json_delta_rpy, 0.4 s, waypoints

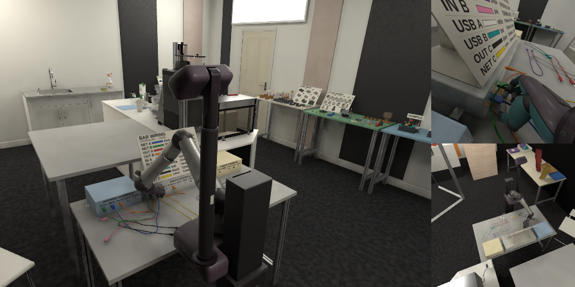R 647 -2 37, 45 -7 -89, 1 -100 9, 3, tips 16 34 107, 18 59 109, 7 45 62, -10 43 56, -22 42 51. Base. Camera -662 619 901, 73 -59 -34, -62 -79 4

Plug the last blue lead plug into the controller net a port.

{"arm": {"position": {"x": -16.0, "y": -1.6, "z": 0.3}, "rotation": {"roll": 0.0, "pitch": 0.0, "yaw": -0.2}, "grip": 0.00, "thumb": {"thumb_x": 5.2, "thumb_y": 24.9, "thumb_z": -17.2}, "index": {"index_x": 5.9, "index_y": -24.3, "index_z": -17.4}, "middle": {"middle_x": 0.0, "middle_y": 0.0, "middle_z": -0.1}, "ring": {"ring_x": -0.5, "ring_y": -0.5, "ring_z": 0.6}, "little": {"little_x": 0.5, "little_y": -0.1, "little_z": 0.6}}}
